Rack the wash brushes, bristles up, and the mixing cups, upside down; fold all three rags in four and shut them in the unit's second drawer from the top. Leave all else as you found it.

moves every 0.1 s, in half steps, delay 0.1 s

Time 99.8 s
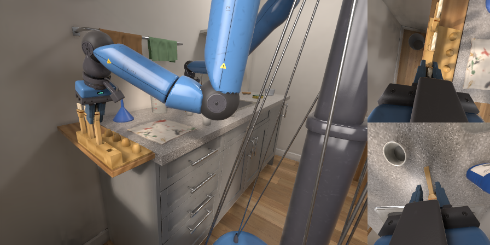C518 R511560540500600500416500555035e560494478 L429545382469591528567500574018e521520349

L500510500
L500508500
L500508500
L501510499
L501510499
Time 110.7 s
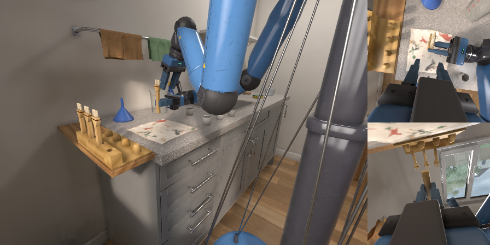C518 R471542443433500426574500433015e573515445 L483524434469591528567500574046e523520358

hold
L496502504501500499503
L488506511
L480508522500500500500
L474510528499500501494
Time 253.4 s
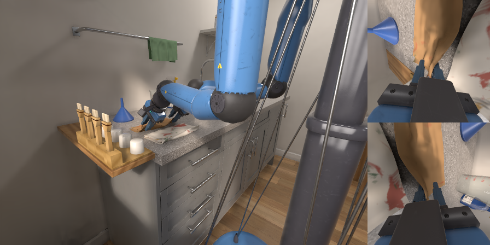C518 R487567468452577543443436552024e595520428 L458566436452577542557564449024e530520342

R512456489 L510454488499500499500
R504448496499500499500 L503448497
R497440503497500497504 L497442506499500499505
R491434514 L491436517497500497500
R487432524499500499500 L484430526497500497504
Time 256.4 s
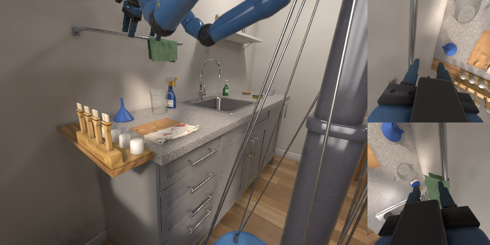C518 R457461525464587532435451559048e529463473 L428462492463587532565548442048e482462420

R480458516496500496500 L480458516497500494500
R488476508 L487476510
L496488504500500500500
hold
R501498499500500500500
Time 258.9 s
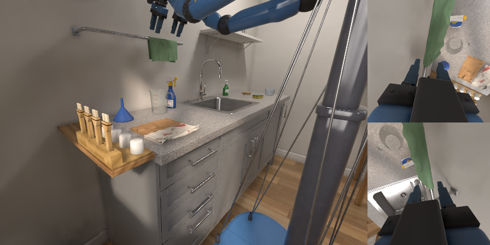C518 R486452566468590529433456561045e558447513 L456452533468590529567543440045e512444460

hold
hold
hold
hold
hold
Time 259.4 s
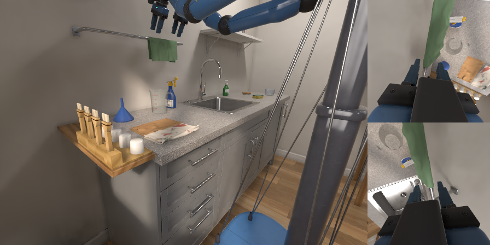C518 R487452567467590529434456561045e559447514 L458452534467590529567543440045e512444461

hold
R499502501 L500502500
R498508504500500500496 L500506503500500500503
R494514506 L496510504
R491518505500500500494 L491512505500500500496
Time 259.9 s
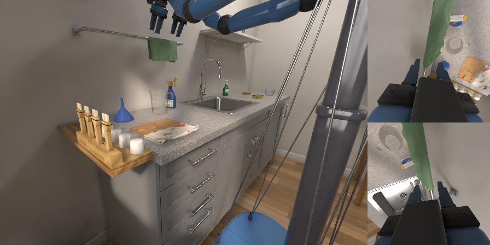C518 R486453567468590529433456561045e558447513 L456453534467590529567543440045e511445460

R489518505500500500504 L489514503
R489518505 L489514500500500500491
R487516507 L490516501
R490518507 L493516504
R491518508 L494514506
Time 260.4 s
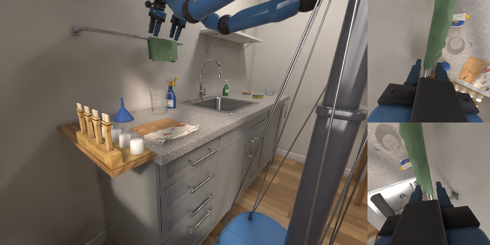C518 R482458568468590529433457561039e558446513 L453458535468590529567543440039e511445460

R494520508500498500503 L494512506
R494520508 L494514506
R493520507500500500495 L493516504
R493516504 L494516503
R493512504 L494514503
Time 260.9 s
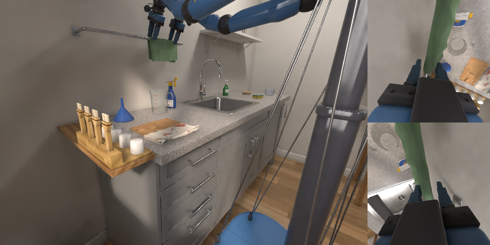C518 R480464571468590529433457560042e559446514 L451462536468590529567543440039e510445459

R494508503501500501505 L494514506
R497500503 L494514506
R499498501500500500500 L497510503
R499498501 L499508501
hold
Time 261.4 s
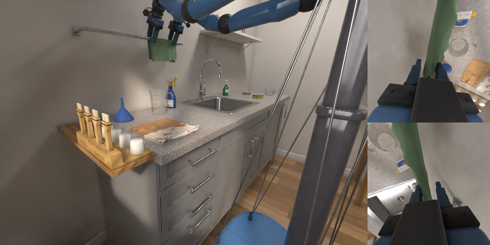C518 R479465572468590529433456560037e558445514 L450466538468590529567543440039e510445459

L500500500
hold
hold
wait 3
L499498499
R499498499
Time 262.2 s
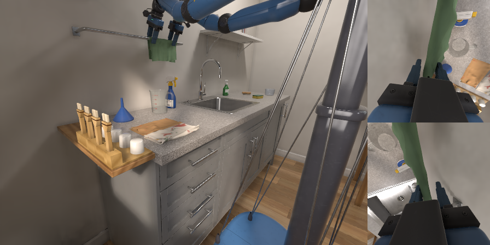C518 R479465572467590529433456560037e558445514 L450466538468590529567543440039e510445459

hold
hold
hold
hold
L501500499
R500498500 L503500497
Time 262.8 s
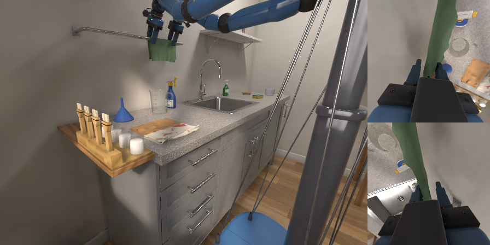C518 R478465572467590529433456560037e558445514 L450466538468590529567543440039e510445459

R499500501 L501502499
R499504501 L500506500
R499504501 L499506501
R497504503 L499506501
R497504503 L497504503
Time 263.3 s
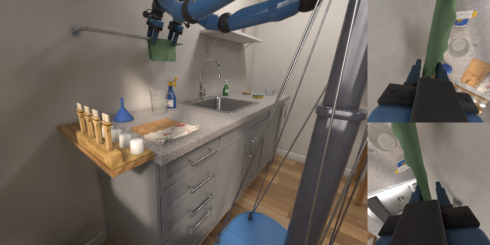C518 R478466572468590529433457560037e558444514 L450467538468590529567543440039e510445459

R496504501 L497504503
R494506503 L497504503
R496506504 L497506503
R496506504 L497506503
R496508504 L497506503
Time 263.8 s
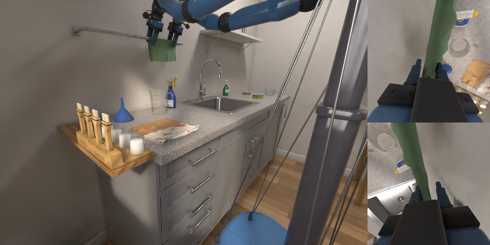C518 R478468572468590529433457560037e558444514 L449468538467590529567543440039e510445459

hold
hold
hold
hold
R497498503
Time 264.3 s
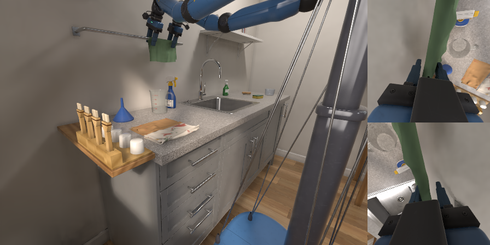C518 R477468572468590529433457560037e558444514 L449469538467590529567543440039e510445459

hold
hold
hold
hold
L496502501
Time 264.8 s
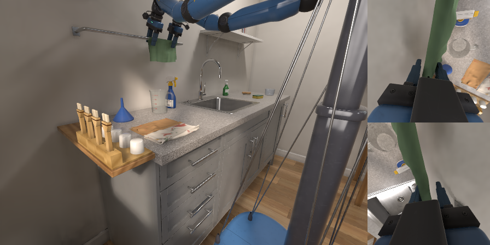C518 R477468572468590529433457560037e558444514 L449469538467590529567543440039e510445459

hold
hold
hold
hold
R503502497
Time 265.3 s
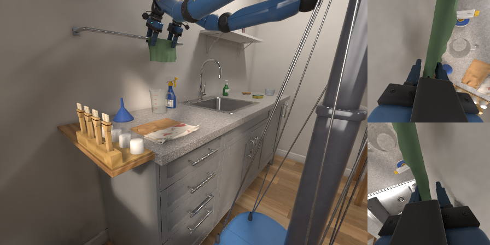C518 R477468572468590529433457560037e558444514 L449469538467590529567543440039e510444459

R507504493500500500497 L499502501500500500497
R507504493
hold
hold
R501498499500500500497
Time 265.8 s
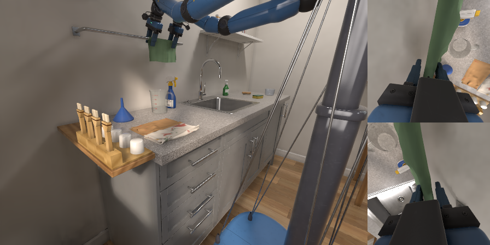C518 R478469571468590529433457560034e559448513 L448469539468590529567543440036e510444459

L501498499500500500497
R500500500500500500497
R500500500 L500498500500500500497
R500498500500500500497
L501500499500500500497
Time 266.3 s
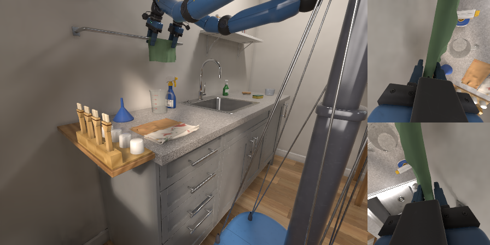C518 R478469571468590529433457560025e559447514 L448469539468590529567543440030e510444459

R501498499501500501497
L501498499500500500497
R500500500500500500497
L500500500500500500497
hold
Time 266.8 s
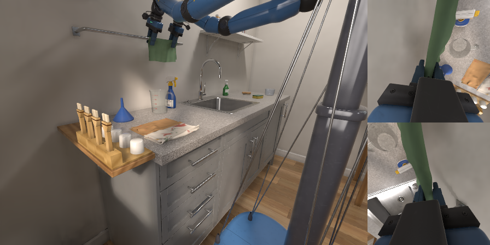C518 R479469571467590529433456560023e559448513 L449469539468590529567543440023e510444459

hold
hold
hold
hold
hold
